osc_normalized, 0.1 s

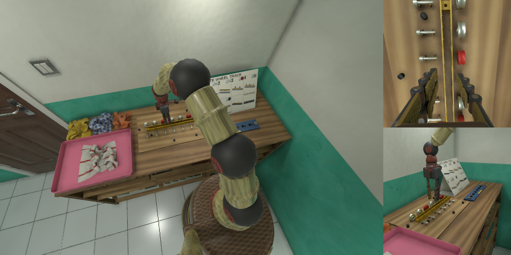R 641 197 102, 0 0 -100, 100 0 0, 37. Base. Camera 45 177 931, 50 -13 -85, -25 -97 0

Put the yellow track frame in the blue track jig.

[-0.002, -0.004, -0.004, 0.000, 0.003, 0.011, 0.39, 0.000, 0.000, 0.000]
